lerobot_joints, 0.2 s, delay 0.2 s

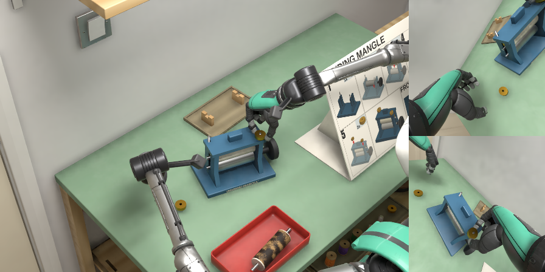R joints 128 22 -98 97 -104 73 -109, 570 36 954, 0 1 -100, 99 15 1, 16, tips 15 21 125, 16 59 126, 6 43 74, -10 40 66, -21 39 60. L joints 104 64 -80 85 98 -63 -15, 631 310 903, 0 0 -100, -82 57 0, 56, tips 15 -11 124, 21 -82 126, 4 -82 125, -13 -83 121, -28 -85 109. Torso joints 141. Base. Camera -108 850 1967, 52 -49 -70, -68 -74 1
{"right_j1.pos": 127.8, "right_j2.pos": 22.0, "right_j3.pos": -98.4, "right_j4.pos": 97.2, "right_j5.pos": -104.0, "right_j6.pos": 72.6, "right_j7.pos": -109.3, "right_grip.pos": 16, "right_thumb_x.pos": 15.4, "right_thumb_y.pos": 20.8, "right_thumb_z.pos": 124.8, "right_index_x.pos": 16.0, "right_index_y.pos": 59.4, "right_index_z.pos": 126.2, "right_middle_x.pos": 6.4, "right_middle_y.pos": 43.3, "right_middle_z.pos": 74.2, "right_ring_x.pos": -10.0, "right_ring_y.pos": 40.0, "right_ring_z.pos": 66.3, "right_little_x.pos": -21.1, "right_little_y.pos": 39.2, "right_little_z.pos": 59.8, "left_j1.pos": 104.1, "left_j2.pos": 63.8, "left_j3.pos": -79.9, "left_j4.pos": 84.9, "left_j5.pos": 97.7, "left_j6.pos": -63.0, "left_j7.pos": -14.9, "left_grip.pos": 58, "left_thumb_x.pos": 15.1, "left_thumb_y.pos": -11.0, "left_thumb_z.pos": 124.4, "left_index_x.pos": 21.3, "left_index_y.pos": -82.0, "left_index_z.pos": 125.6, "left_middle_x.pos": 4.0, "left_middle_y.pos": -82.3, "left_middle_z.pos": 125.3, "left_ring_x.pos": -13.0, "left_ring_y.pos": -82.5, "left_ring_z.pos": 121.3, "left_little_x.pos": -27.8, "left_little_y.pos": -84.8, "left_little_z.pos": 109.3, "t1.pos": 141.5, "forward.pos": 0.0, "left.pos": 0.0, "turn_left.pos": 0.0}

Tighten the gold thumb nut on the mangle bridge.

{"right_j1.pos": 127.6, "right_j2.pos": 21.9, "right_j3.pos": -98.6, "right_j4.pos": 97.1, "right_j5.pos": -104.2, "right_j6.pos": 72.4, "right_j7.pos": -109.2, "right_grip.pos": 0, "right_thumb_x.pos": 16.4, "right_thumb_y.pos": 36.7, "right_thumb_z.pos": 121.8, "right_index_x.pos": 18.1, "right_index_y.pos": 45.2, "right_index_z.pos": 121.4, "right_middle_x.pos": 6.4, "right_middle_y.pos": 43.3, "right_middle_z.pos": 71.2, "right_ring_x.pos": -10.0, "right_ring_y.pos": 40.0, "right_ring_z.pos": 63.2, "right_little_x.pos": -21.2, "right_little_y.pos": 39.2, "right_little_z.pos": 57.8, "left_j1.pos": 104.1, "left_j2.pos": 63.7, "left_j3.pos": -79.9, "left_j4.pos": 84.8, "left_j5.pos": 97.7, "left_j6.pos": -63.0, "left_j7.pos": -15.0, "left_grip.pos": 58, "left_thumb_x.pos": 15.2, "left_thumb_y.pos": -11.3, "left_thumb_z.pos": 124.5, "left_index_x.pos": 21.2, "left_index_y.pos": -81.8, "left_index_z.pos": 125.6, "left_middle_x.pos": 4.1, "left_middle_y.pos": -82.3, "left_middle_z.pos": 125.3, "left_ring_x.pos": -13.0, "left_ring_y.pos": -82.4, "left_ring_z.pos": 121.3, "left_little_x.pos": -27.9, "left_little_y.pos": -85.0, "left_little_z.pos": 109.3, "t1.pos": 141.4, "forward.pos": 0.1, "left.pos": 0.0, "turn_left.pos": 0.0}
